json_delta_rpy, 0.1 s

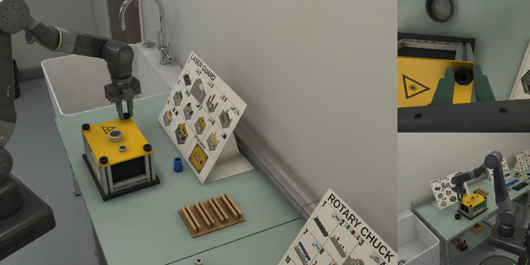R 521 -71 1029, 0 0 -100, 98 -18 0, 25. Base. Camera -314 -1235 1923, 59 58 -57, 69 -72 -1

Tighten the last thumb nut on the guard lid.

{"arm": {"position": {"x": 0.4, "y": 0.0, "z": 0.0}, "rotation": {"roll": 0.0, "pitch": -0.2, "yaw": -11.0}, "grip": 0.00}}
